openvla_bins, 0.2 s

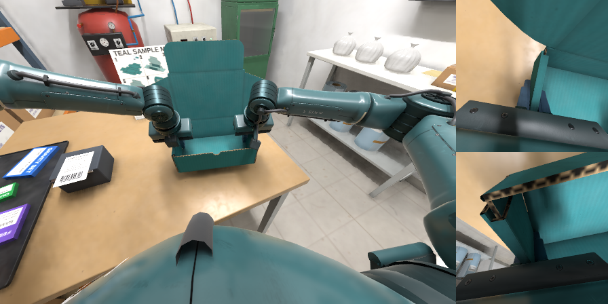R 68 -49 547, -7 37 93, -99 11 -11, 9. L -165 -25 523, -6 38 92, 99 -11 11, 9. Base. Camera 433, 0 -69 -72

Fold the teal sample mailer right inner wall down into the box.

128 128 128 128 128 128 10 128 128 128 128 128 128 1 134 142 123
